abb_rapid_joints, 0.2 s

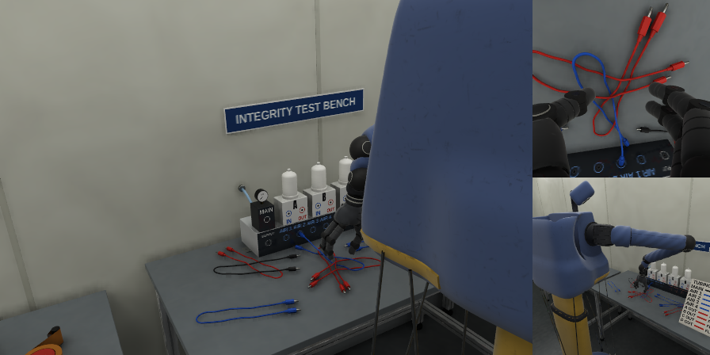R joints 79 49 -117 119 -46 -27 68, 587 -194 78, 16 18 -97, 12 97 20, 76, tips 0 -49 176, 15 49 178, -15 49 178. Torso joints 934. Base. Camera -361 719 799, 79 -52 -32, -57 -82 -6
MoveAbsJ [78.7,48.5,-117.3,118.8,-46.1,-26.8,67.8], vmax, fine, tool0;
g_MoveTo 75.9;
Set_thumb [0.0,-49.5,176.5];
Set_index [15.2,49.0,178.4];
Set_middle [-15.2,48.9,178.1];
Set_torso [934.3];
Set_base [0.0,0.0,0.0];

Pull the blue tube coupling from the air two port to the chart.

MoveAbsJ [77.1,51.0,-117.8,121.8,-42.7,-29.0,66.3], vmax, fine, tool0;
g_MoveTo 75.6;
Set_thumb [0.0,-49.6,176.1];
Set_middle [-15.2,49.0,178.3];
Set_base [-0.1,0.0,0.0];
